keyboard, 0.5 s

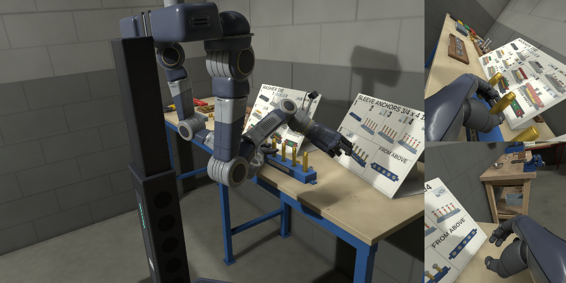R 408 425 954, 63 71 31, 44 0 -90, 25, tips 15 27 124, 23 67 125, 6 68 125, -10 41 66, -21 39 60. L 226 525 1233, 86 19 47, 47 8 -88, 15, tips 15 -32 125, 23 -62 126, 6 -61 125, -10 -42 57, -22 -41 52. Base. Camera 595, -3 35 93, 100 8 0

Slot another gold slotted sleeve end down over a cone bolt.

L> f1 x14 thumb 0 1 0
